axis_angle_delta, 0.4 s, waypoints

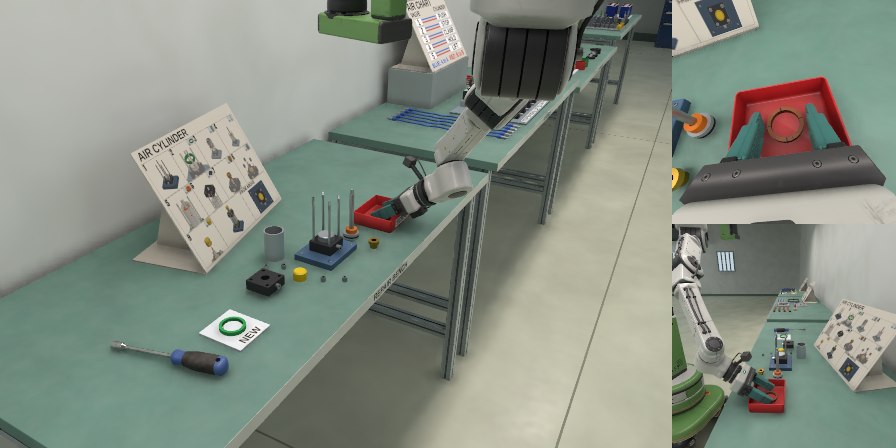R 872 -363 24, 79 23 -56, 28 -96 0, 58. Base. Camera -52 676 684, 65 -61 -45, -68 -73 1

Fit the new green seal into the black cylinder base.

position: -0.4 1.5 10.3; rotation: 0.15 -0.53 0.84 1.7
base: 0.0 0.0 0.0
